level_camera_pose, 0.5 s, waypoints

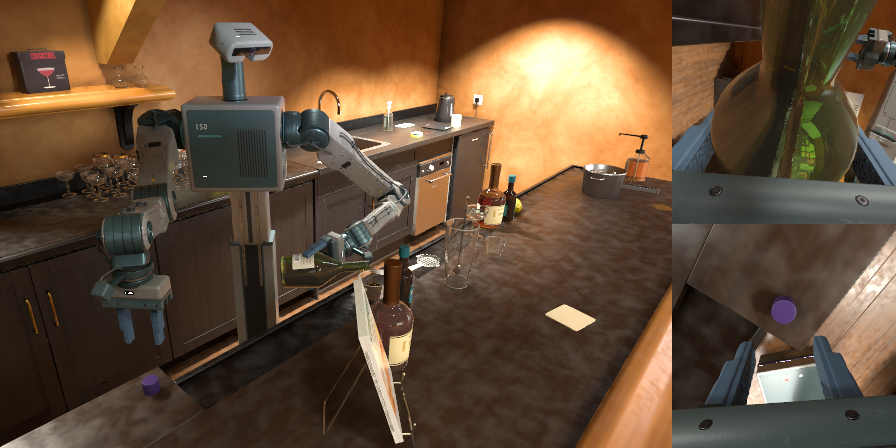R -359 539 743, 0 100 -2, -100 0 8, 47. L -68 604 1130, -65 17 -74, -8 -98 -16, 95. Camera 662, 0 38 92, 100 0 0
R410635436500600498400500508047 L483651533435517426492402484095

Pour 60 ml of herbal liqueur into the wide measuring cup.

L483650533435516426493401485085
